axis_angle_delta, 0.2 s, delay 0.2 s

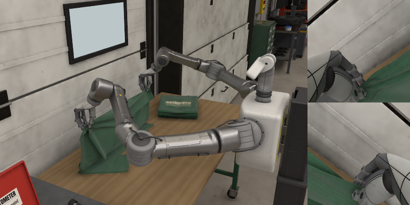R 785 -254 1048, 0 0 -100, 100 3 0, 3, tips 17 43 133, 25 62 135, 7 62 136, -11 56 131. L 768 324 1056, -1 0 -100, -100 -4 1, 4, tips 17 -40 134, 25 -61 136, 7 -61 135, -11 -57 133. Base. Camera -131 1348 1697, 44 -82 -37, -88 -47 -1

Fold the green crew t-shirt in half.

right position: 0.3 -0.1 0.3; rotation: -0.32 -0.94 -0.11 0.2; gripper: 0.0; thumb: 0.1 1.3 -0.5; index: -0.1 -0.8 -0.3; middle: 0.0 -0.5 -0.2; ring: 0.0 0.0 0.0
left position: 0.3 0.0 0.6; rotation: 0.47 -0.87 -0.17 0.1; gripper: 0.0; thumb: 0.2 -1.6 -0.6; index: -0.2 1.1 -0.4; middle: 0.0 0.5 -0.2; ring: 0.0 0.2 -0.1
base: 0.0 0.0 0.0
